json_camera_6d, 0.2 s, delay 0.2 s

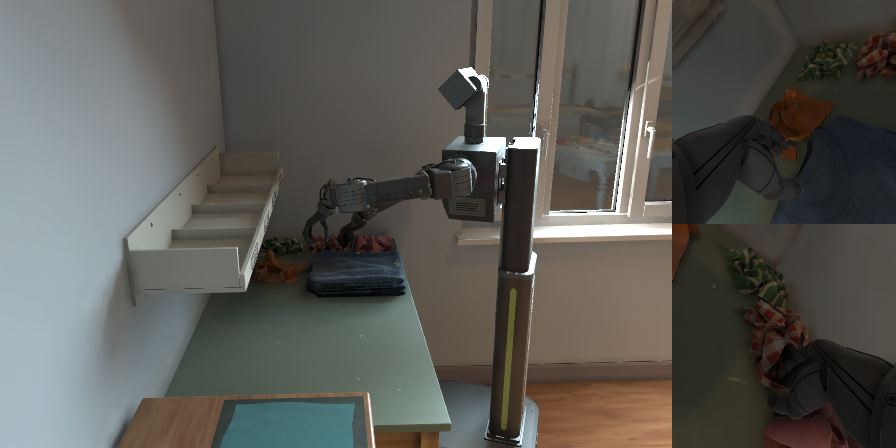R 48 91 2445, 2 95 31, -72 -20 67, 21, tips 13 22 104, 18 56 105, 3 57 106, -10 57 102, -23 59 91. L -61 55 2131, 15 95 26, 92 -4 -40, 40, tips 12 -13 104, 17 -65 105, 4 -65 105, -10 -67 102, -23 -68 92. Base. Camera 867, -2 -95 -31
{"right": {"position": [0.048, 0.091, 2.445], "rotation": [-0.699, 0.237, -0.675, -0.715, -0.199, 0.670], "gripper": 0.021, "thumb": [0.013, 0.022, 0.104], "index": [0.018, 0.056, 0.105], "middle": [0.003, 0.057, 0.106], "ring": [-0.010, 0.057, 0.102], "little": [-0.023, 0.059, 0.091]}, "left": {"position": [-0.061, 0.055, 2.131], "rotation": [0.370, -0.298, 0.880, 0.917, -0.036, -0.398], "gripper": 0.040, "thumb": [0.012, -0.013, 0.104], "index": [0.017, -0.065, 0.105], "middle": [0.004, -0.065, 0.105], "ring": [-0.010, -0.067, 0.102], "little": [-0.023, -0.068, 0.092]}, "base": [0.000, 0.000, 0.000]}

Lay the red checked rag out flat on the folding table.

{"right": {"position": [0.049, 0.097, 2.446], "rotation": [-0.698, 0.236, -0.676, -0.716, -0.199, 0.669], "gripper": 0.022, "thumb": [0.012, 0.022, 0.104], "index": [0.018, 0.056, 0.105], "middle": [0.003, 0.057, 0.106], "ring": [-0.010, 0.057, 0.102], "little": [-0.023, 0.059, 0.091]}, "left": {"position": [-0.061, 0.055, 2.131], "rotation": [0.370, -0.298, 0.880, 0.916, -0.037, -0.398], "gripper": 0.040, "thumb": [0.012, -0.013, 0.104], "index": [0.017, -0.065, 0.105], "middle": [0.004, -0.065, 0.105], "ring": [-0.010, -0.066, 0.102], "little": [-0.023, -0.068, 0.092]}, "base": [0.000, 0.000, 0.000]}
